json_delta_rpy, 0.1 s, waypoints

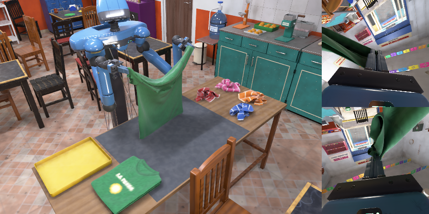R 554 -245 1361, 96 27 -3, -27 96 0, 5. L 556 301 1361, 97 -25 4, 17 75 64, 7. Base. Camera 1698 -931 1981, -64 52 -56, 65 76 -3

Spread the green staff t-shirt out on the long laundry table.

{"right": {"position": {"x": -3.1, "y": -26.5, "z": -42.0}, "rotation": {"roll": 0.0, "pitch": 1.3, "yaw": -5.6}, "grip": 0.04}, "left": {"position": {"x": -5.6, "y": 28.2, "z": -40.9}, "rotation": {"roll": 1.3, "pitch": 4.4, "yaw": 4.5}}}
